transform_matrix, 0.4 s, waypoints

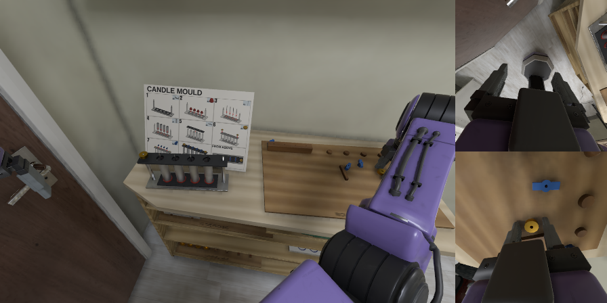R 178 -802 875, 0 0 -100, 73 -68 0, 46. L 511 185 1106, 0 0 -100, 0 -100 0, 94. Base. Head -34 43. Camera 119 -47 1425, 60 -41 -69, -56 -83 0
right matrix: 0.680 0.733 -0.003 0.178 0.733 -0.680 0.000 -0.802 -0.002 -0.002 -1.000 0.875; gripper: 0.046
left matrix: 1.000 0.000 0.000 0.511 0.000 -1.000 0.000 0.185 0.000 0.000 -1.000 1.106; gripper: 0.094
base: 0.000 0.000 0.000
head: -0.595 0.757

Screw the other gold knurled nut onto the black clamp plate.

right matrix: 0.677 0.736 -0.004 0.178 0.736 -0.677 0.006 -0.802 0.001 -0.007 -1.000 0.874; gripper: 0.006
left matrix: 1.000 0.000 0.000 0.511 0.000 -1.000 0.000 0.187 0.000 0.000 -1.000 1.106
